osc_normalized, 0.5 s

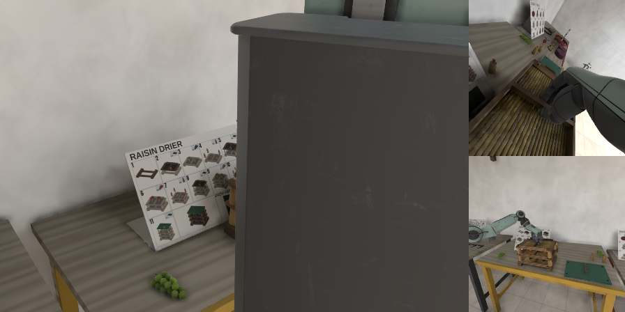R 686 394 202, 3 -1 -100, 93 -36 3, 10, tips 18 40 149, 30 69 150, 8 69 150, -13 52 67. Base. Camera -414 -35 782, 80 44 -41, 49 -87 1

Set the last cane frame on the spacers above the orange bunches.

[-0.003, 0.005, 0.032, 0.000, 0.000, 0.000, 0.47, 0.005, -0.063, 0.001, 0.001, 0.074, 0.001, 0.001, 0.076, 0.000, 0.000, -0.007, 0.039, 0.000, 0.000, 0.000]
